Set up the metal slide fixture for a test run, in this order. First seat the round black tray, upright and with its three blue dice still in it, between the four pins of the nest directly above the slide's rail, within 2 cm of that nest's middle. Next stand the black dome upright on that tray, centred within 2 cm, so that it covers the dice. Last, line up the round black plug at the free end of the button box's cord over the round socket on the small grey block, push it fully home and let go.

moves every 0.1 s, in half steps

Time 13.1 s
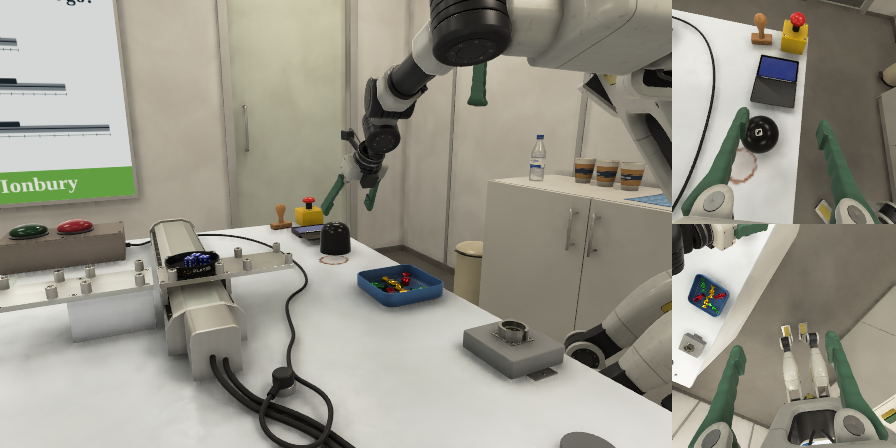C514 R580496510500600500536500593124e615414573 L505558526474576559591500541106e544469413

hold
hold
L498488499
L497476498
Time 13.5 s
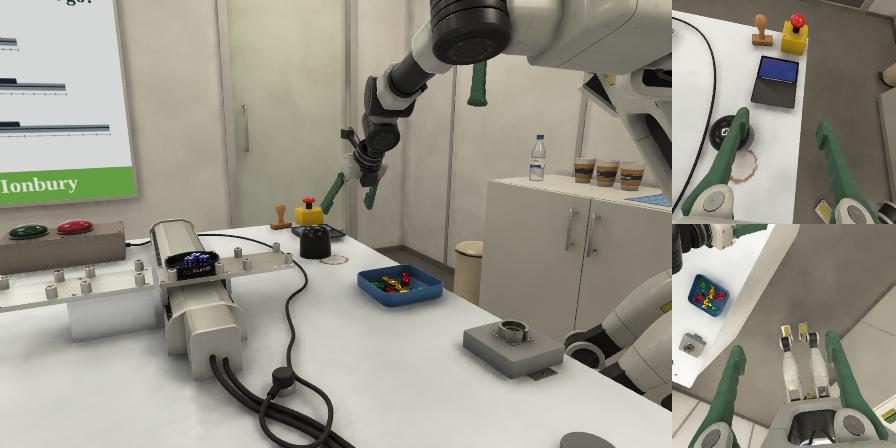C514 R579496510500600500536500593124e615414573 L505556526473576559591500541106e544468413

L490468493
L481470488498500499500
L469482481
L461500475
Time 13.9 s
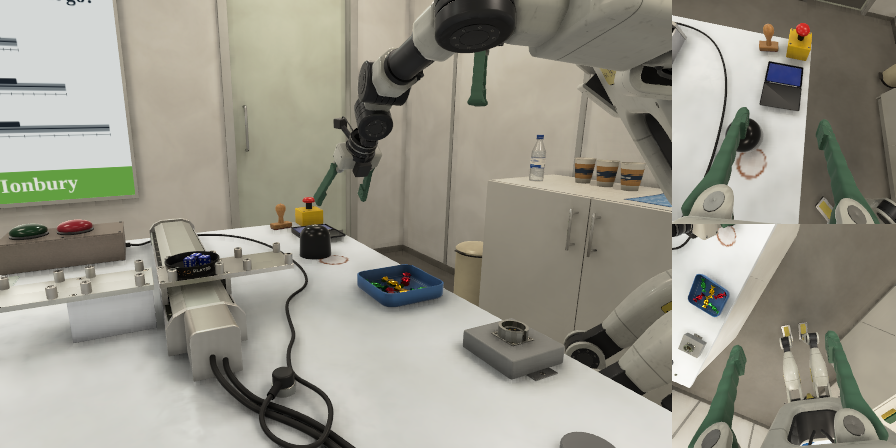C514 R580496510500600500536500593124e615414573 L500551522474577559591500541106e545464411

L459520474
L466532479
L478532486
L488520493
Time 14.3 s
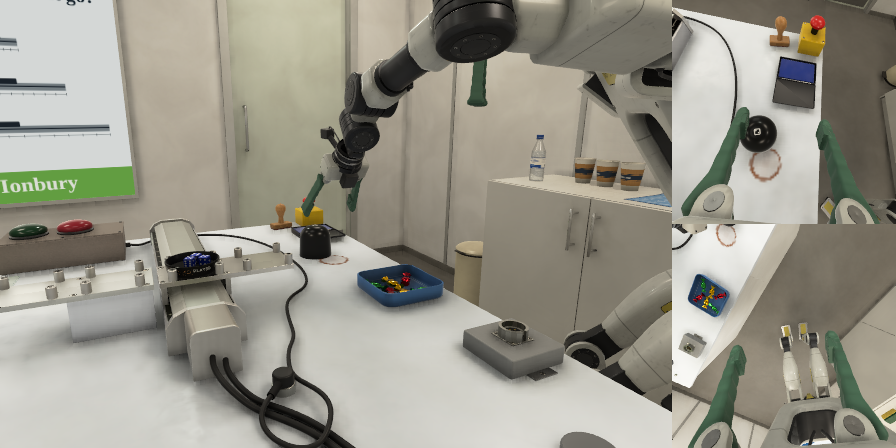C514 R579496510500600500536500593124e615414573 L493557518474577559591499541106e545467410

L495512496
hold
hold
hold
L489500492500500500492
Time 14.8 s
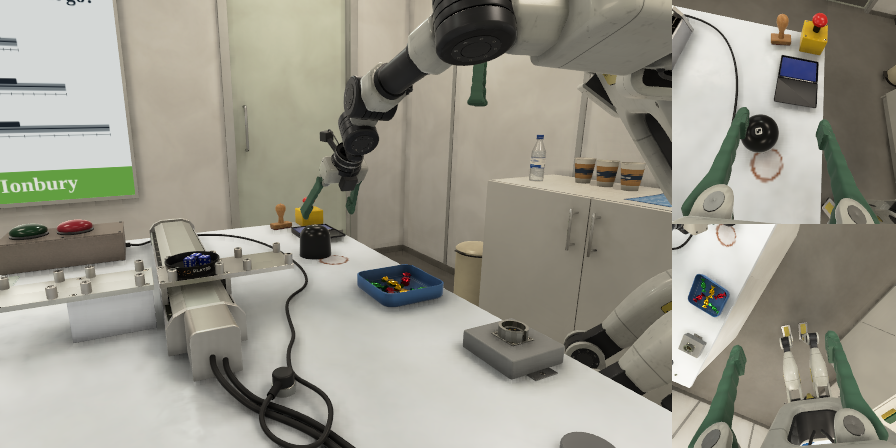C514 R580496510500600500536500593124e615414573 L493558518474577559591500541106e545468410

L475504483
L465512476
L462524474
L472542481
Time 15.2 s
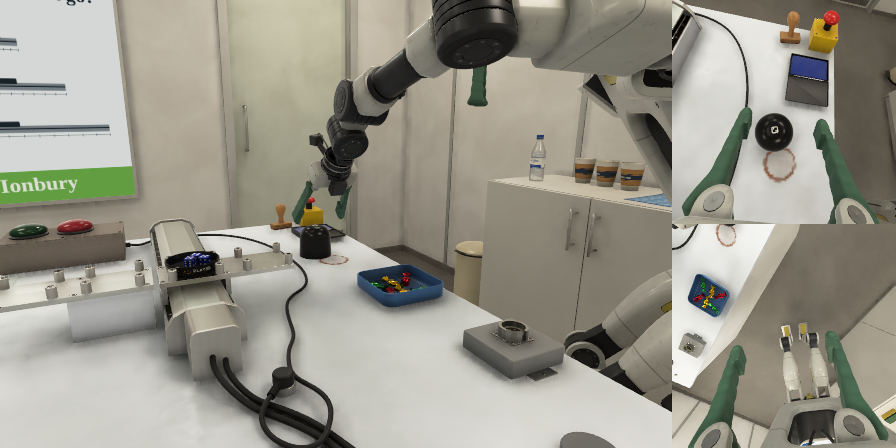C514 R580496510500600500536500593124e615414573 L487560514474577559591500541098e545470410

L485554493
L496552499
L500540500
L501532498
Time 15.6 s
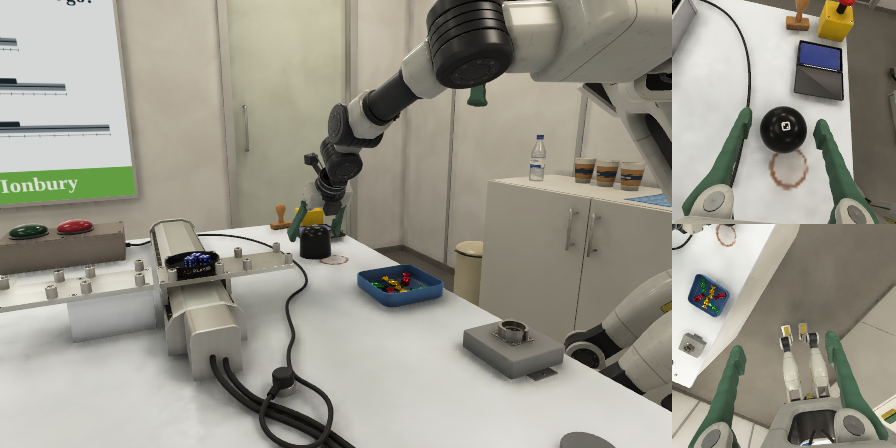C514 R579496510500600500536500593124e615414573 L484571512474577559591499541098e544476412

L500524500
L500512500
L500504500
hold
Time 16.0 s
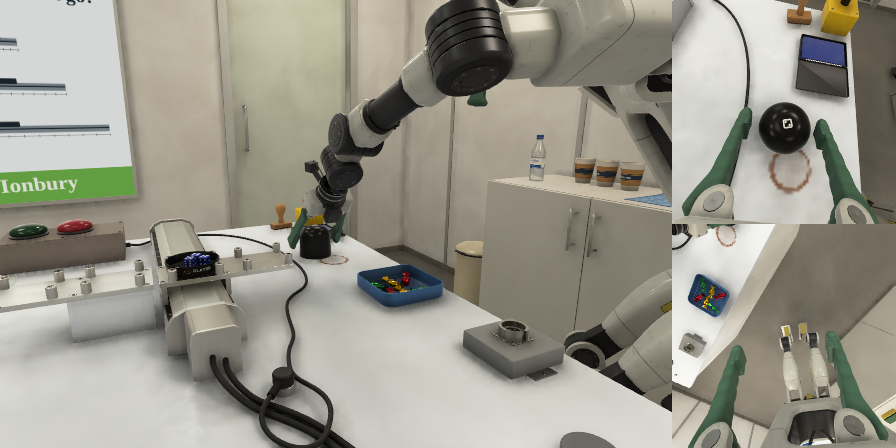C514 R580496510500600500536500593124e615414573 L484575512474577559591500541098e544478413

L500500500500500500464
hold
hold
hold
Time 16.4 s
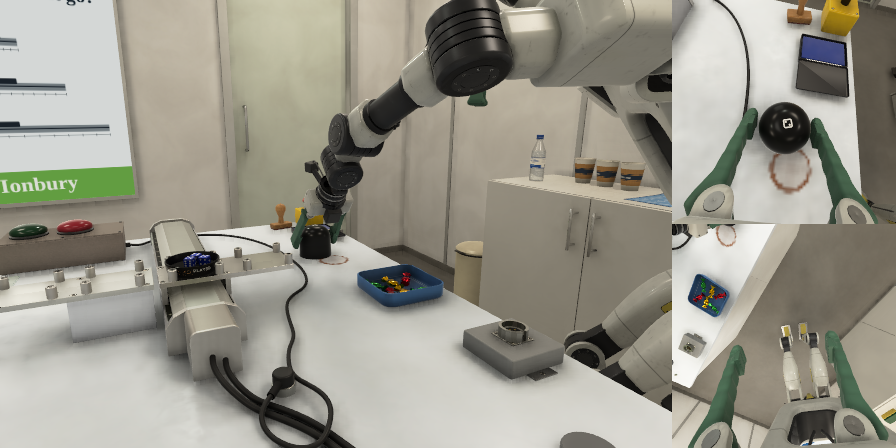C514 R580496510500600500536500593124e615414573 L484575512474577559591500541075e544478413

hold
hold
hold
hold
L500486500
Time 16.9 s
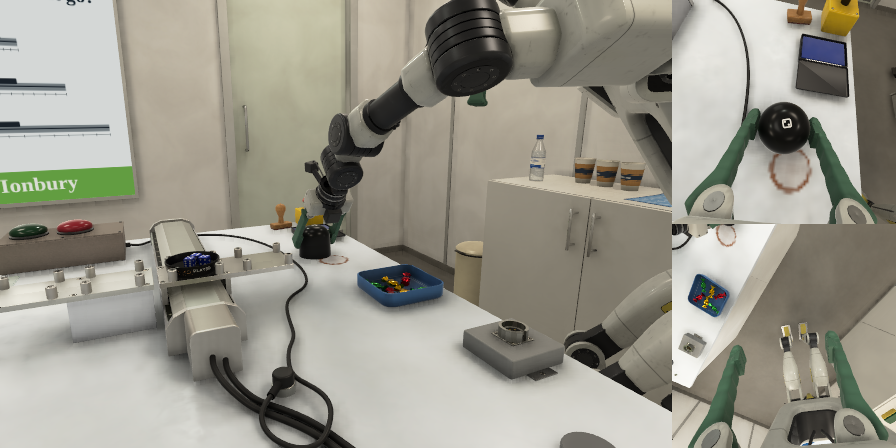C514 R580496510500600500536500593124e615414573 L485575512474577559591500541073e544478413

L500468500
L498446496
L494430491500498500500
L485420476500494500500e506460469
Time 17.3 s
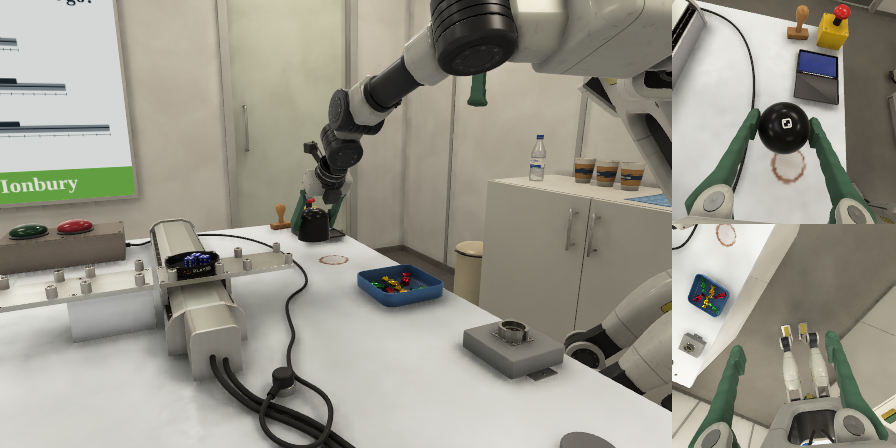C514 R580496510500600500536500593124e615414573 L484564511473576559591500542073e545472410

L474420458500488500500
L462430441500486500500
L452446428498484499500
L446464419498482499500
